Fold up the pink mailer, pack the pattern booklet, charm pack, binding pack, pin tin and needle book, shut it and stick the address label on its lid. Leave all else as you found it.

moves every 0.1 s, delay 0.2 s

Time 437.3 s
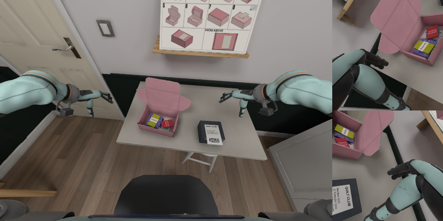C553 R569593325502600501443501582080t512489603i518589604m503589605e632544251 L430596324501600500442500419081t513511603i517414605m503411605e367545252 E500547

B504549455
B503542461
B502535468
B501526476
B501517484
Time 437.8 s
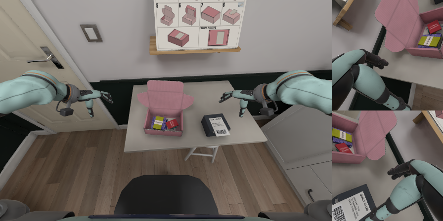C553 R570593325503600501443501582080t512489603i518589604m503589605e633543250 L430596324501600500442501419081t513511603i517414605m503411605e368545251 E500547

B500508493
hold
hold
hold
hold
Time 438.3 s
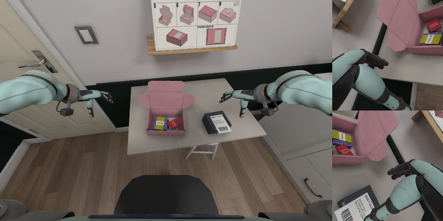C553 R570593325503600501443501582080t512489603i518589604m503589605e633543250 L430596324501600500442500419081t513511603i517414605m503411605e367545251 E500547

hold
E499499
E499492
E500481
E500478
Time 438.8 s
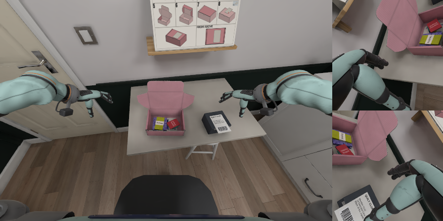C553 R569593325502600501443501582080t512489603i518589604m503589605e632543251 L429596324501600500442500419081t513511603i517414605m503411605e367545251 E500547

hold
hold
hold
hold
hold
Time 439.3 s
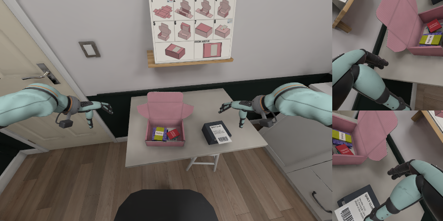C548 R569595324502600501442501582080t512489603i518589604m503589605e632545250 L429597322501600500442500419081t513511603i517414605m503411605e366546249 E500542

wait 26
R494497501503493499500t500506501i500498501m500498500 L505497501503507501500t500493501i501500500m500502500
R488495503506486499500t500512501i500493501m500492500 L510495503506514501500t500488501i500506500m500508500
R487494504507484499500t500515501i500488501m500488500 L512494503507516501500t500485501i500510500m500512500
R488494503507484499500t500513500i500488500m500488500 L512494503508516502500t500487500i500509499m500512500
R488494503508484498500t500511500i500489500m500488500 L511494503508516501500t500489500i500509499m500512500
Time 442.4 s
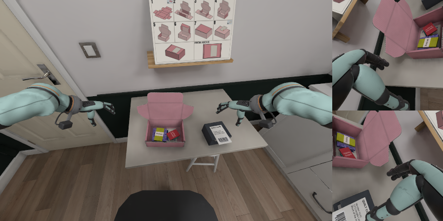C548 R565594325503600507432497573074t513498604i518584606m503584605e631547251 L432596324500600506431504427072t513502604i518419606m503416605e367548251 E500542

R488494503508484498500t500506500i500491500m500489500 L511495503507516501500i500504500m500510500
R488494503507484499500t500504500i500495500m500495500 L511495504507516501500i500505500m500505500
R488495503507485499500t500502500i500501500m501500500 L511495504507516502500t500496500i500502500m501500500
R488495502507485499500t500509500i500497500m500499500 L511495504507516502500t501487498i500509499m500502499
R488495502507484499500t500501500i500498500m500498500 L511495503507516501500t500499500i500501500m500501500
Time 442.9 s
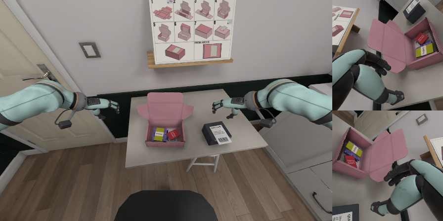C548 R558591328502598522413491548046t513510604i518569605m503569605e630552255 L438594327501598520412510453046t513489604i517430605m503431605e368553255 E500542

R488495502507484498500t501508499i500493499m500496499 L512495502507516501500t500504500i500501500m500502500
R488494502507484498500t500496500i500499500m500499500 L512496503507516501500
R488494503507484499500i500501500 L511496503507516501500i500499500
R488495503507484499500 L511495503507516502500
R488495503508484499500 L511495503508516502500
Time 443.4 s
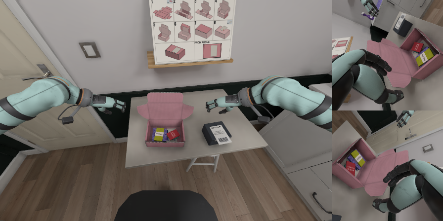C548 R551589330496594534402489517039t513515604i518566605m503567605e628558261 L445592330507595531402512485043t513488604i517433605m504432605e370560260 E500542

R488495502507484499500 L511494503508515501500
R488496502507485498500 L511494503507515501500
R488495503507485498500 L511495504507516502500
R488495504507484499500 L510495504507516502500
R487495504507484499500 L510495504507516501500
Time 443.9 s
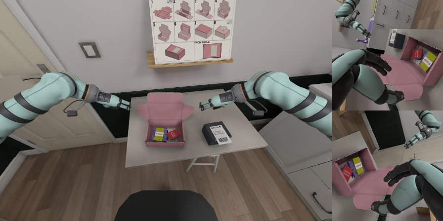C548 R545587331487589544401491488044t513511605i518568605m503568605e624563268 L451590332514590540401509513044t513489604i518432605m504432605e374565267 E500542

R488495504507485498500 L510495504507516501500
R489495504508484498500 L510495504507516502500
R489496504508484499500 L511495503507516502500
R489495504507485499500 L511495503507515501500
R492496505507485498500 L508495505507515501500
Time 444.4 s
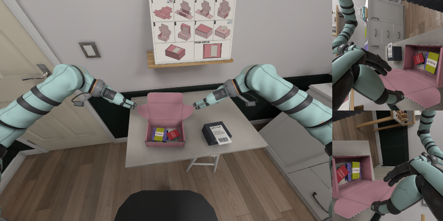C548 R537585334474582550411499455044t513511605i518568605m503568605e617567276 L458587336526585546412502547044t513489604i518432605m504432605e380568274 E500542

R495496506507484498500 L506496507508516502500
R495497507507484499500 L505498508508516502500
R495498508507484499500 L505499508507516501500
R495498508507485498500 L505498507507516501500
R496498508507485498500 L505498507507515502500
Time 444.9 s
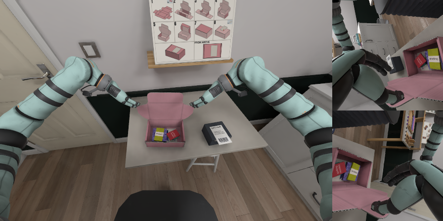C548 R533584338460576550429509430044t513511605i518568605m503568605e611569283 L462586340539579548431491572044t513489604i518432605m504432605e387570282 E500542

R496497507508484498500 L505498507507515502500
R495497507508484498500 L505497508507516502500
R495498508507485498500 L504497508508516502500
R495498508507485499500 L505497508508515501500
R495497508507485499500 L505497508507515501500
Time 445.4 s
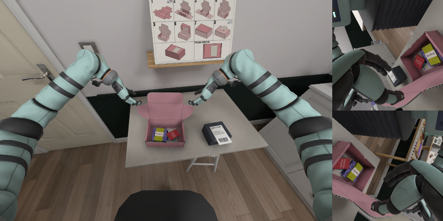C548 R530583343447571546454522414044t513511605i518568605m503568605e603568290 L466585345551574544457479587044t513489604i518432605m504432605e395569289 E500542

R495497508508485498500 L505497508507516502500
R495497508508484498500 L505498508507516502500
R495497508507484498500 L505497509508515502500
R495498508507485498500 L505497509508515502500
R495498507507486498500 L504497507507514502500
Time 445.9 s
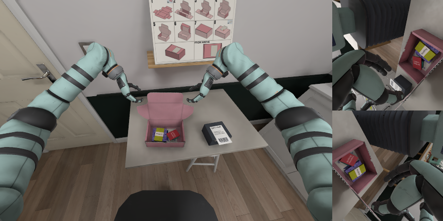C548 R528583348436567537483535408044t513511605i518568605m503568605e595565296 L469584350562570536485465593044t513489604i518432605m504432605e403566296 E500542

R497498503505491499500 L502497503504509501500
R499498500
hold
hold
R494505502t500503500i500497500m500497500 L506505502t500497500i500503500m500502500
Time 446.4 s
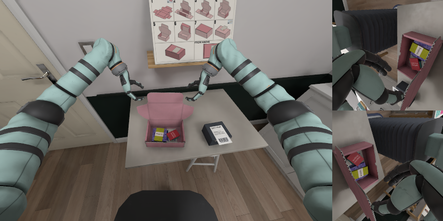C548 R526582350431565531499543410044t513511605i518568605m503568605e589563299 L471584352567568530502458591044t513489604i518432605m504432605e409562299 E500542

R488511505t500505500m500498500 L513512505t500495500m500501500
R486513506t501517497i500489499m500495499 L516515506t501483498i500511499m500505499
R485513506t500504500i500497500m500498500 L516514506t500498500i500502500m500501500
R485513506t500497500i500501500 L515513505t501486497i500510498m500506499
R486512504 L513512504t499507501i500496501m500500501
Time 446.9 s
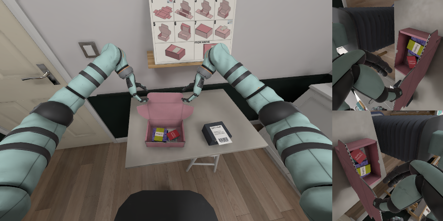C548 R521588353431565531499542409029t513521604i518561605m504564605e584565301 L476589355567568530502459591030t513480604i517439605m504435605e414565301 E500542

R492507501 L508507502
Li500494501
hold
hold
Rt500503500i500498500m500497500 Lt500496500i500504500m500503500
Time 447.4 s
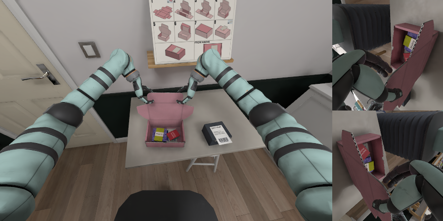C548 R516592355431565531499543409037t513515604i518564605m503564605e578568302 L481594357567568530502458591036t512485604i518436606m504436605e420568302 E500542

Rt500505500i500495500m500495500 Lt500494500i500505500m500505500
Rm500495500 Li500505500m500505500
Rt500504500i500495500m500495500 Lt500495500i500505500m500505500
Rt500503500i500495500m500495500 Lt500496500i500505500m500505500
Rt500503500i500495500m500495500 Lt500496500i500505500m500505500
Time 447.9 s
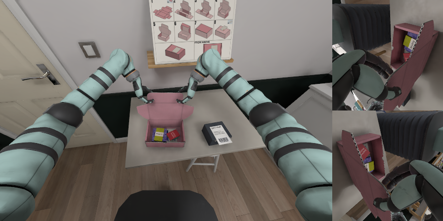C548 R516592355431565532499543410028t513519604i518559605m504559605e578568302 L481594357567568530502458591027t512480605i517441605m504441605e420568302 E500542

Rt500503500i500495500m500495500 Lt500496500i500506500m500505500
Rt500504500i500495500m500495500 Lt500496500i500506500m500505500
Rt500504500i500495500m500495500 Lt500495500i500506500m500506500
Rt500504500i500495500m500495500 Lt500495500i500506500m500506500
Rt500504500i500495500m500495500 Lt500495500i500506500m500506500
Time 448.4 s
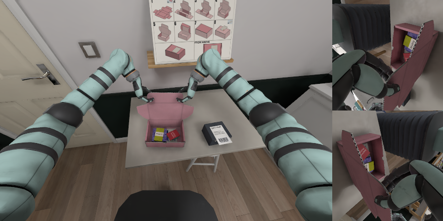C548 R516592355431565532499543410016t513523604i518552605m504552605e578568302 L481594357567568530502458591013t513474605i517449606m504448606e420568302 E500542

Rt500504500i500495500m500495500 Lt500495500i500506500m500506500
Rt500504500i500495500m500495500 Lt500499499i500503499
Rt500504500i500495500m500495500 Lt501487495i499510495m500503497
R500499499t499500500i500498500m500499500 Lt503475488i499517491m500506495
Rt501512496i499491496m500497498 Lt504468483i498522488m500508494
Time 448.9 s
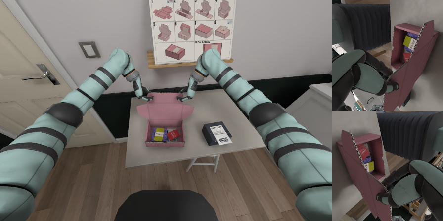C548 R516592355431565532499543410004t513528605i518546606m504544606e578568302 L481594357567568530502458591003t513471605i518454606m504457606e420568302 E500542

Rt503524489i498483491m500494495 Lt504471484m500507496
Rt504532483i498481488m501491494 L500498498501500500500
Rt504530484i498481488m501494496 Li498522488
Rt504530484i498480488m500492496 Lt503473485
Ri498480489
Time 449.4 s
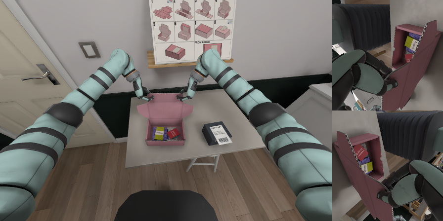C548 R516592355431565531499542409000t514531604i518542605m505541603e578568302 L481594357567568530502458591000t514467603i518455605m502458603e420568302 E500542

hold
hold
hold
R500499498502500500500 L499499498501500500500
R500499494508500501500m498490494 L499500494508500499500
R500501490515500501500 L499501490516501498500
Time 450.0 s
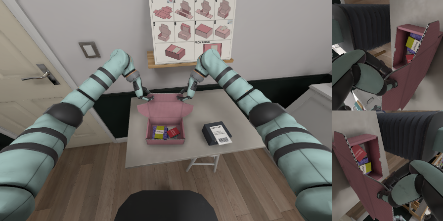C548 R516592355431565531499543410000t514531604i517542605m506541604e578568302 L481594357567568530502458591000t514467603i518456605m502458603e420568302 E500542

R500501489518499502500 L499501488518502498500
R501501489519498502500 L499502489518502498500
R501503490519498502500 L499504490519502497500t501472485
R501503491518498503500 L499505491519502497500
R501503491518497503500 L499504491518502497500
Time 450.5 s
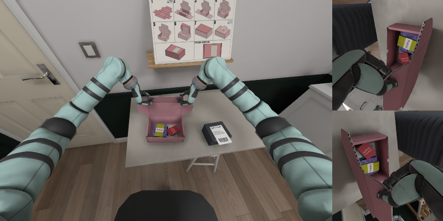C548 R516594351429552547500567426000t514531604i517542605m506541604e586577296 L481595353570555547502433575000t514467603i518456605m503459603e412578296 E500542

R501504491519497502500 L500504491518503497500
R501505492519497502500 L500506492519503498500
R501505493519497502500 L499506493519503498500
R501506494519497502500 L499507494519503498500e504530476
R501507495519497501500i498481490m499490494 L499508494519503499500e507531475
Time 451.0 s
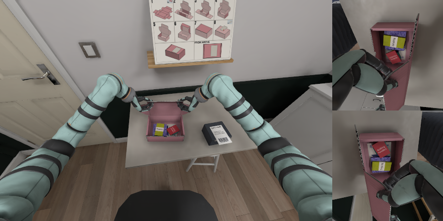C548 R516597347424530558500589453000t515531604i517542605m506541604e591591286 L481597350574533559502412547000t514467604i518456605m503459603e407592285 E500542

R501508495518497501500 L499508494519503499500
R501507495518497501500 L499508495519503499500
R501507496519497501500t501529484m500492495 L499508496519503499500
R501507497519498501500e491525472 L499508497519503499500
R501507497518498501500e494520474 L500508498519502500500e491508479
